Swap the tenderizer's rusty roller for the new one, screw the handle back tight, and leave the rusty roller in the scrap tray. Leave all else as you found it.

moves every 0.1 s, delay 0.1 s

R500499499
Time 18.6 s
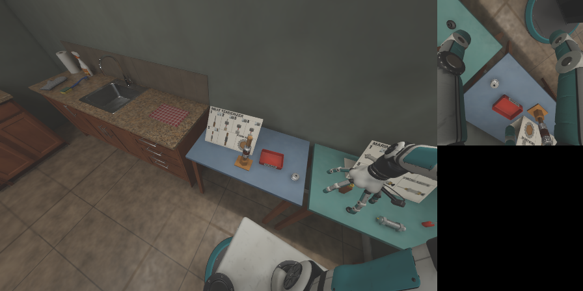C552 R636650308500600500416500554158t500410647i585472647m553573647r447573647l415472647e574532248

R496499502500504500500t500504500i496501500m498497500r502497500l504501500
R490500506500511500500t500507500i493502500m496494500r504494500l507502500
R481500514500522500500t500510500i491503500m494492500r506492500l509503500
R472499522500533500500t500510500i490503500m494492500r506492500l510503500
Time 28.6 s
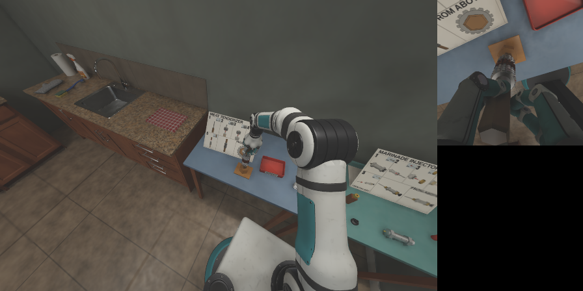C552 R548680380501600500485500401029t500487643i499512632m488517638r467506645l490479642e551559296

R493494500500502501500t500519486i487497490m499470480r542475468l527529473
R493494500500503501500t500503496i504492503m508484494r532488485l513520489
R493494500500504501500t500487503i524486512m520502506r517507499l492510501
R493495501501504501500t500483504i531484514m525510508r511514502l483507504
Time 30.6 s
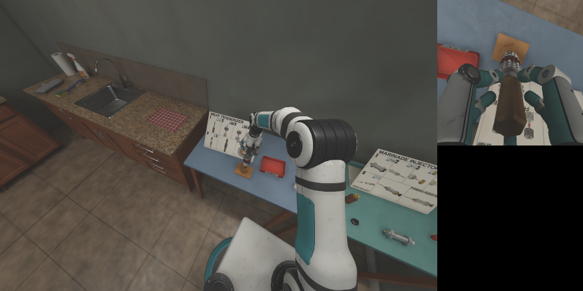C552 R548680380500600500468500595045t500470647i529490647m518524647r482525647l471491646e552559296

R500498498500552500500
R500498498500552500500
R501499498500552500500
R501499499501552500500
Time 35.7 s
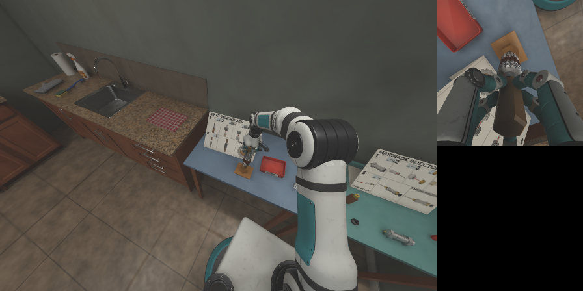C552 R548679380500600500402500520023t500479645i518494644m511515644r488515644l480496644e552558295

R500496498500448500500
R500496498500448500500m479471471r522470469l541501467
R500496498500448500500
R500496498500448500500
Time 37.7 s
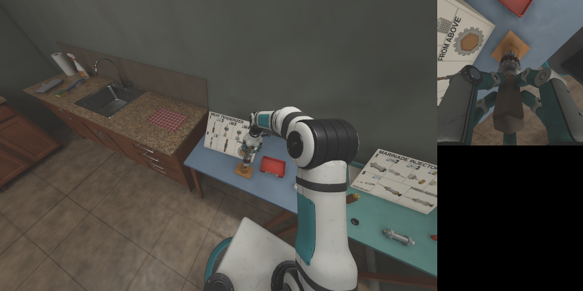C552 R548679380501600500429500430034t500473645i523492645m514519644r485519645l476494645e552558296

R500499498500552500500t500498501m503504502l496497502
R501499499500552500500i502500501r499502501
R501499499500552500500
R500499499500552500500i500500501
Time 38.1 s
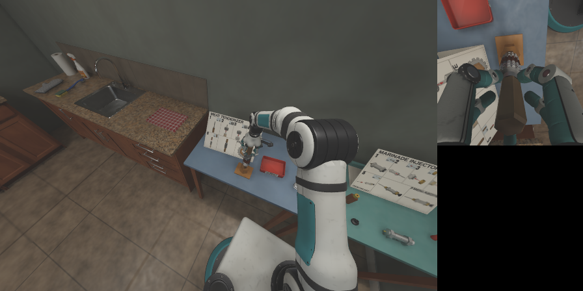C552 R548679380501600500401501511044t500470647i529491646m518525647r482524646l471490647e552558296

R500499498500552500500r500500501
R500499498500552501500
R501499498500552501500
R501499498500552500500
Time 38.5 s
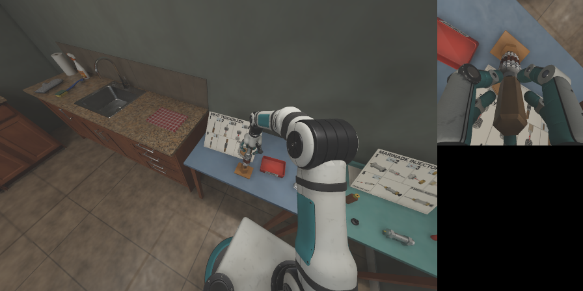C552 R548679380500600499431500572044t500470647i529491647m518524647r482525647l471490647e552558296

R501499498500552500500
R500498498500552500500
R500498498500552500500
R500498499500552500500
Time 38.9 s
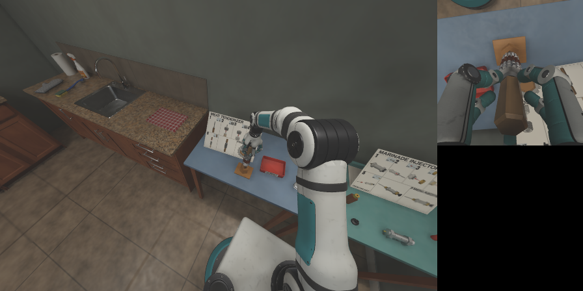C552 R548679380499600500504500600044t500470647i529491647m518524647r482524647l471490647e552558296

R501499499500552500500
R501499498500552500500
R500499498500552500500
R500498498500552500500
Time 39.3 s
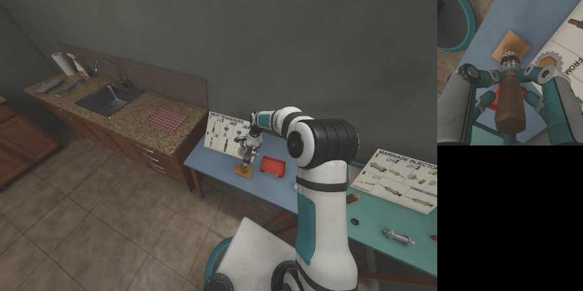C552 R548679380499600500574501567044t500470647i529491647m518524647r482524647l471490647e553558296

R501499498500551500500
R501499499500551500500
R500499499500552500500
R500499498500552499500
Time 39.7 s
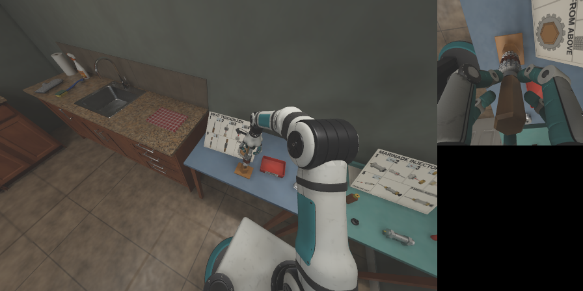C552 R548679380499600500600501495044t500470647i529491647m518524647r482524647l471490647e553558296

R500499498500552499500
R500498498501552500500
R500498498501551500500
R500499498500536500500
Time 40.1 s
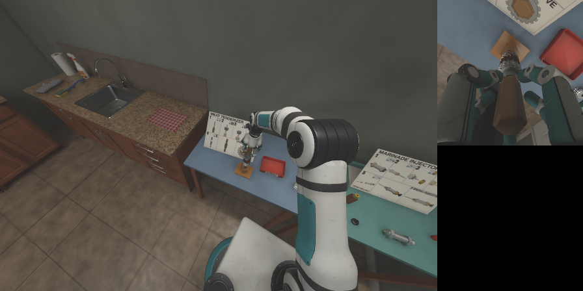C552 R548679380500600500559500419044t500470647i529491647m518524647r482524647l471490647e552558296

R500499498500515500500
hold
hold
R500499499500499500500i499500500m500499500r501499500l501501500
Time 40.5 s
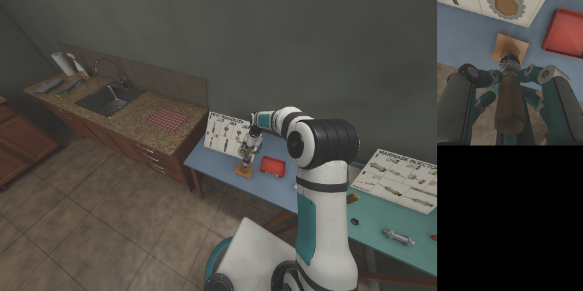C552 R548679380500600500548500412044t500470647i529491647m518524647r482524647l471490647e552558296

R500499499500497500500t500504500i495501500m498496500r503496500l505502500
R500499499500496500500t500508500i492503500m495494500r505494500l508503500
R501499499500495500500t500510500i490504500m494492500r506492500l510503500
R501499498500489500500t500504499i495502498m497496498r503495498l506502498
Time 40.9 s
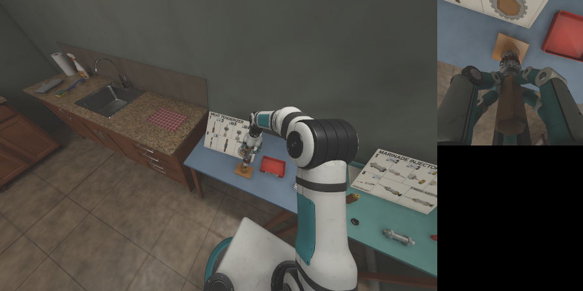C552 R548679380500600500552500415031t500477647i522493647m514520647r486519647l477492647e552558296

R500498498500481500500t500513493i480506489m488483489r512483489l520507489
R500498498500467500500t500523484i468510475m480473476r521472475l533511475
R501498499501454500500i469509478m481475479r520473477
R501497499501449500500t500523486i469509477m481474478r520472476l534512475
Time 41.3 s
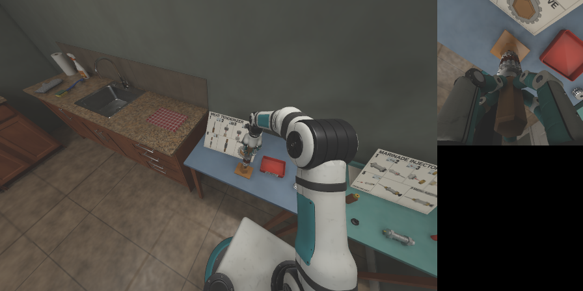C552 R548679380500600500581500441025t500480645i519494645m512516645r488517646l479493646e552558296

R501497498500448500500t500527482i464511471m478470472r522468469l538514468
R501497499500448500500t500529479i461512466m476468467r524465464l541515463
R500497499500448501500
R500497498500448501500
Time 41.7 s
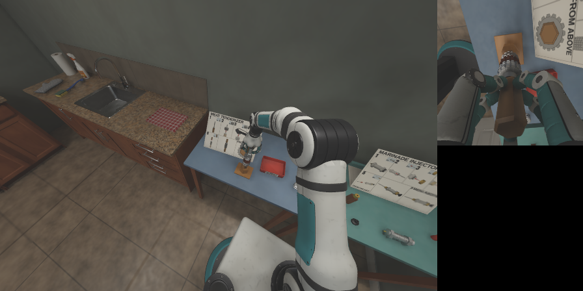C552 R548679380500600500597500525024t500480645i518494645m511516645r488517645l480493646e552558296

R500496498500448500500
R500496498500448500500
R500496498500448500500
R501496498500448501500
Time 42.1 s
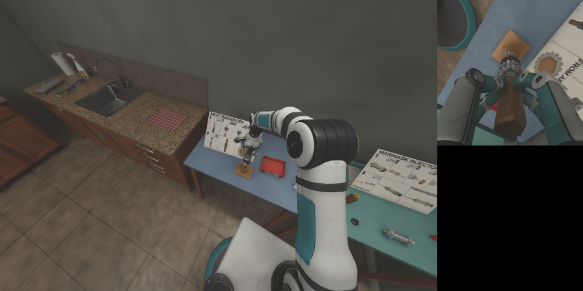C552 R548679380500600500558500581024t500480645i518494645m511516645r488517645l480493646e552558296

R501496498500448501500
R501496498500448500500
R500497498500448500500
R500497498500448500500
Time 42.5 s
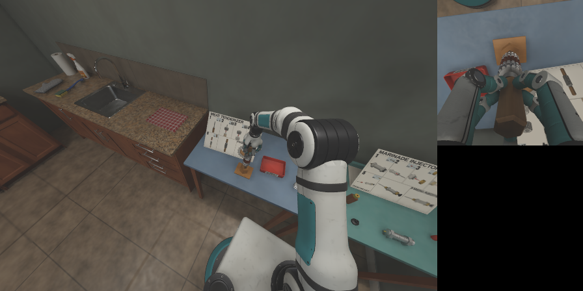C552 R548679380500600500473500596024t500480645i518494645m511516645r489517645l480492646e552558295

R501496498500448500500i462511467m476469468r523464464l540517463
R501496498500448500500
R500497498500448500500
R500497498500448500500
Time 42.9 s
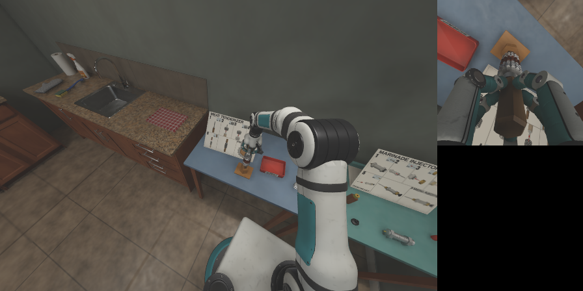C552 R548679380500600500418500557024t500480645i518494645m511516645r488517645l480493646e552558295

R500496498500448500500
R500496498500448500500
R500496498500448499500
R500496498500448499500
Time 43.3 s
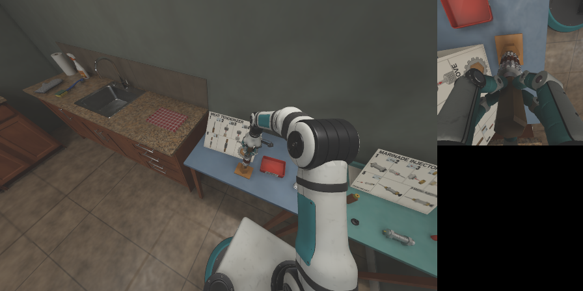C552 R548679380500600500402500481024t500480645i518494645m511516645r488517645l480493646e552558295

R500496498500448500500
R500496498500448500500
R500497498500448500500
R500497498500448500500i462511468r522463464l541517462
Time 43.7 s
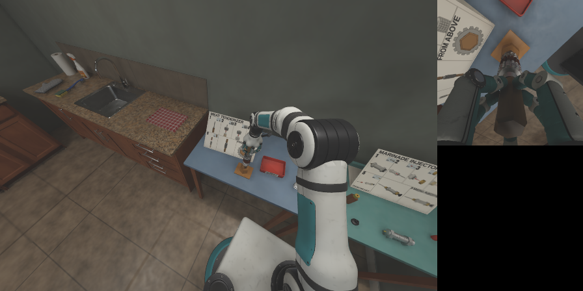C552 R548679380500600500453500412024t500480645i518494645m511516645r488517645l480493646e552558295

R500497498500463500500
R500497498500485500500
Rt500526482i466509473m479472473r520466468l538517466
Rt500521487i472507480m482477481r516470476l532515474
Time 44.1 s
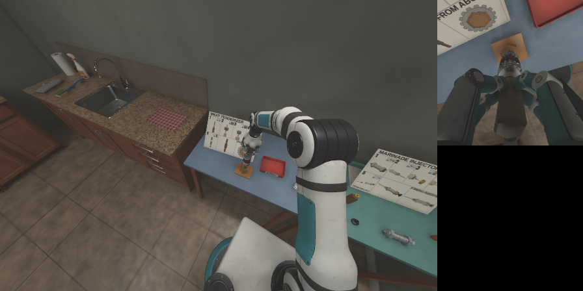C552 R548679380500600500485500401024t500480645i518494645m512516645r488517645l480493646e552558295

Rt500519489i475506484m484480484r516474480l529513478
Rt500509496i488503494m492490494r507487493l515507492
R500498498501502499500t500500499i499500500m499500500r500499500l501500500
R500498498500504500500t500500499i500500499m500500499r499500500l500500499
R500498498500504500500t500500499i500500499m500500499r500500499l500500499
R501499499500509500500t500500499i500501499m500500499r500500499l500500499
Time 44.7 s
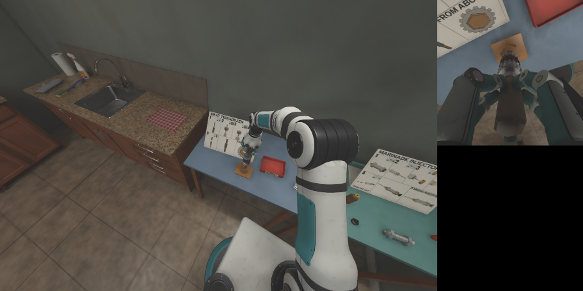C552 R548679380500600500481500402028t500478645i520493646m513517645r487519646l477492647e552558296

R501499499500516500500t500499499i501500499m500501499r499501499l499500499
R501499498500529500500t500495500i506499500m503505500r496504500l495499500
R500499498500543500500t500492501i509498501m504508501r495505500l494499500
R500498499500550500500t500494502i507498502r495505501
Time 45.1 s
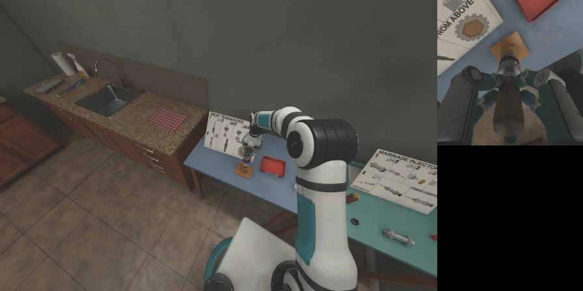C552 R548679380500600500456500410031t500476644i521493645m514518645r486521646l476491646e552558296

R500499499500551500500m502504501r498502500
R500499498500552500500m501501501r499501501
R501499498500552500500
R501498498500552500500
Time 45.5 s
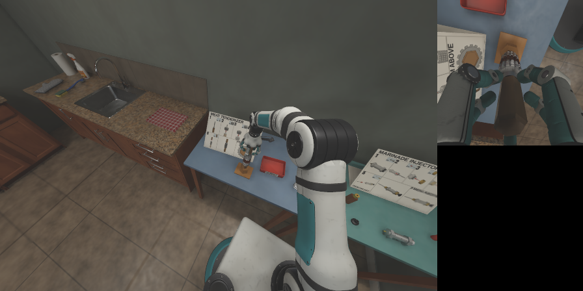C552 R548679380500600499403500476044t500470646i528491647m517524646r482525646l471491646e552558296

R500498498500552500500
R500499498500552500500
R501499498500552500500
R501499499500552500500
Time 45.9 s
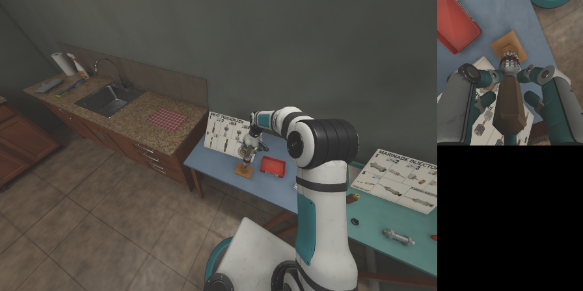C552 R548679380500600500410500544044t500470646i528491647m517524646r482525647l471490646e552558296

R501499499500552500500
R500499498500552500500
R500499498500552500500
R500498499500552500500
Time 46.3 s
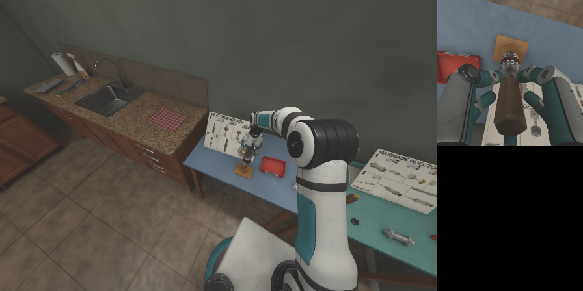C552 R548679380500600500468500595044t500470646i528491647m517524646r482525647l471490646e552558296

R501499499500552500500
R501499499500552500500
R501499498500552500500
R500498498500551500500
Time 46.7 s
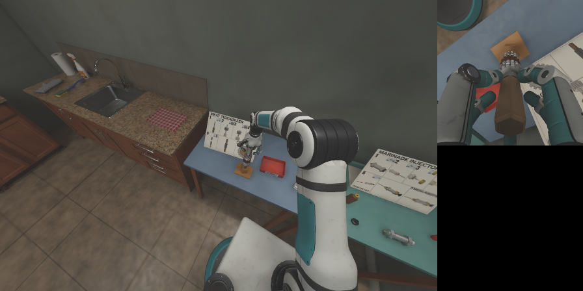C552 R548679380500600500546500589044t500470646i528491647m517524646r482525647l471490646e552558296

R500498498500551500500
R500499498501552500500
R501499498501552500500
R500498498500552500500
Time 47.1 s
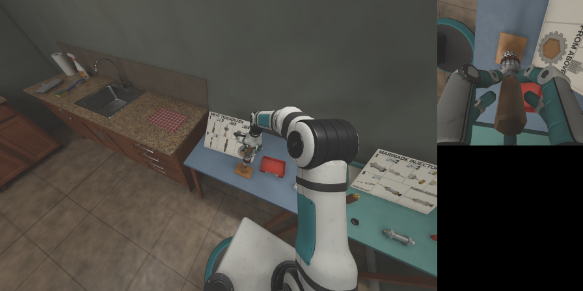C552 R548679380500600500595500530044t500470646i528491647m517524646r482525647l471490646e552558296

R500499499500552500500
R500499499500552500500
R500499499500552500500
R500498498500552500500
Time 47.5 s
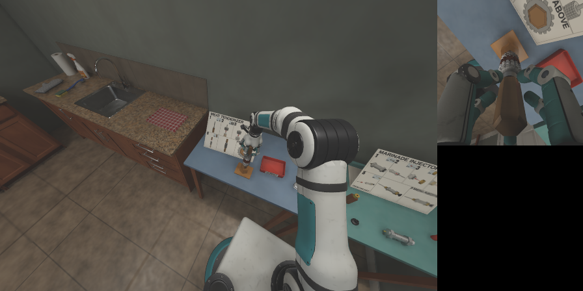C552 R548679380500600500588500453044t500470646i528491647m517524646r482525647l471490646e552558296

R500498498500542500500
R501498498500521500500
hold
hold
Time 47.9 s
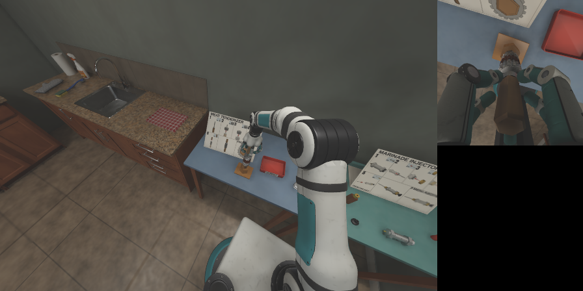C552 R548679380500600500548500412044t500470646i528491647m517524646r482525647l471490646e552558296

R500499499
Rt500503500i497501500m499498500r502497500l502501501
R500499498501498500500t500506500i493502500m496495500r504494500l505502501
R500499498501497500500t500509500i490503499m495492500r506491499l508503500
R500499498500497500500t500510500i494502500m494491500r505493500l510503500
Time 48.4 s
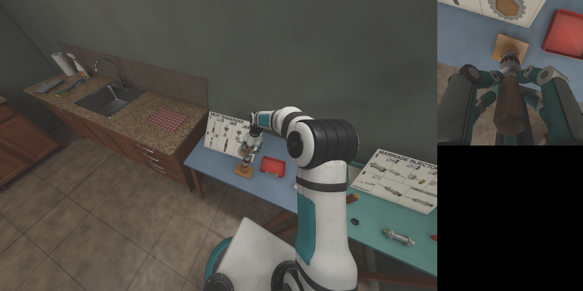C552 R548679380500600500549500413040t500473646i526492647m516523647r484523647l472491647e552558296

R501499499500493500500t500505500i495502500m497496500l506502500
R501499499500486500500t500499500i500500499m500500499r500500499l505502500
R500500498500475500500t500506497i491503496m494492495r507492495l508503496
R500500498500461500500t500519489i476507484m484478483r517478483l524508484
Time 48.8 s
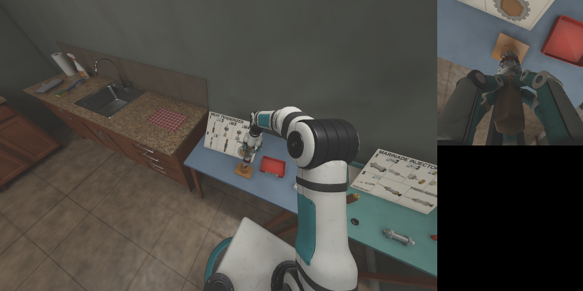C552 R548679380500600500563500422030t500478647i521494647m514519647r485518647l479493648e552558296

R501499498500452500500t500527484i466511475m478469474r524470474l533512474
R501498498500449500500t500529480i462512469m475467468r526468468l536513469
R501498498500448500500t500531476i459513463m473464462r528466462l539514463
R501498498500448500500r529466462l540514463
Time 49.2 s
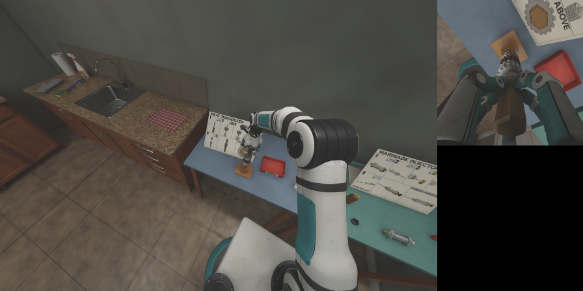C552 R548679380500600500599500484024t500482646i518494645m513516646r486516646l482494646e552558296

R500497498500448500500t500531477
R500497498500448501500i460512464m472464462l539514464
R501497499500448501500
R501497499500448500500
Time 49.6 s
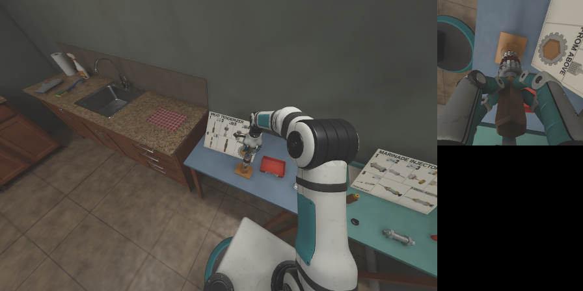C552 R548679380500600500586500551024t500482645i518495645m513516646r486515646l482494646e552558295

R500497499500448500500
R500497498500448500500t500530478m472465462r531467461
R500497498500448500500
R500497498500447500500
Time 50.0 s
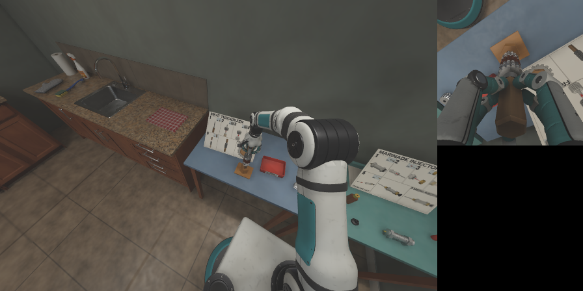C552 R548679380500600500524500597024t500482645i518495645m513516646r486515646l482494646e552558295

R501497499500447500500
R501497499500448500500
R500497499499448500500
R500497498500448500500
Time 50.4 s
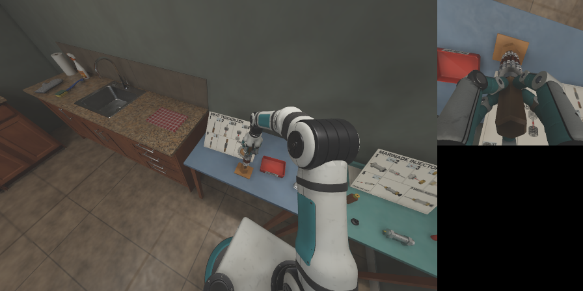C552 R548679380499600500447500585024t500482645i518495645m513516646r486515646l482494646e553558295

R500497498500448500500m471465462r532468461l539515464
R500497498500448499500
R500497498500448499500
R500497498500448500500
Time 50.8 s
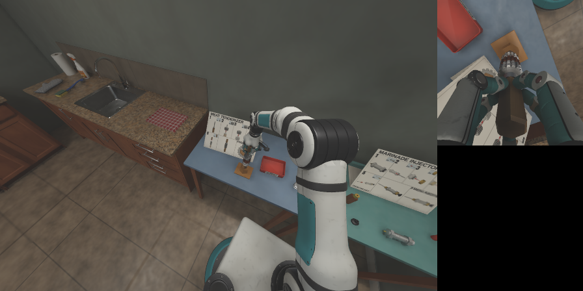C552 R548679380500600500402500522024t500482645i518495645m513516646r486516646l482494646e552558296

R501497498500448500500
R501497498500448500500m470465461r532468460
R500497498500448500500
R500497498501448500500
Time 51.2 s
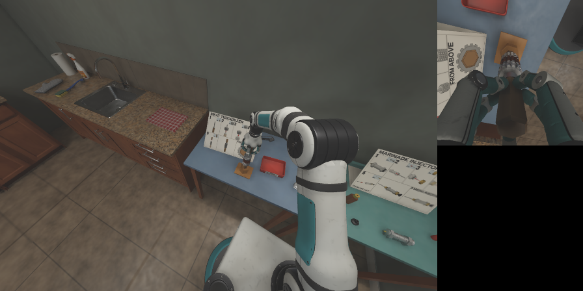C552 R548679380500600499422500438024t500482645i518494645m514516646r486516646l482494645e552558296

R500497498501448500500
R500497498500453500500
R500497498500472500500t500529479m470466461r533468460l539514464
R500497498501491500500
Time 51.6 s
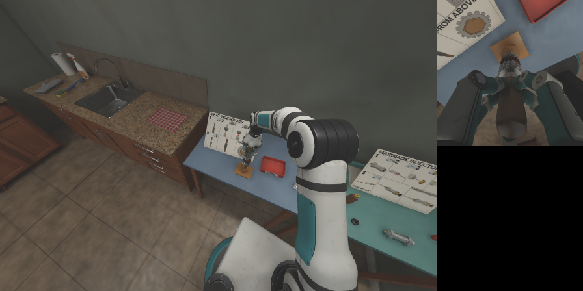C552 R548679380500600499477499403024t500482645i518494645m514516646r486516646l482494645e552558296

hold
hold
R500497499500500500500
Rt500528480i461511466m471466462l537513466
